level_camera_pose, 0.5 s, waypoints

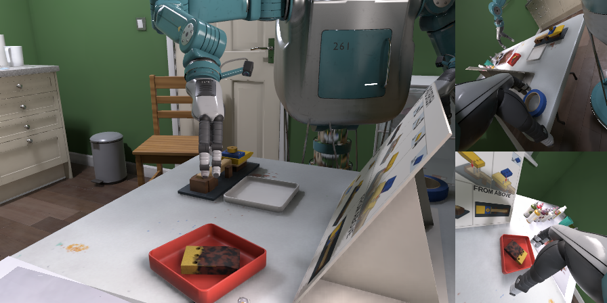R -30 203 600, 0 100 -1, 2 -1 -100, 94, tips 15 -8 124, 21 101 125, 4 101 125. L 508 220 889, 0 100 0, 86 0 50, 96, tips 15 12 123, 21 -105 124, 4 -106 125. Base. Camera 1098, -1 30 95, 100 2 0
R493551400500600499502499400094t500500500i500500500m500500500 L627555472500600500586500550096t500500500i500500500m500500500 B500500500

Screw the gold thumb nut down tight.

R494545417500600500507500400095t501497499i500503499m500503500
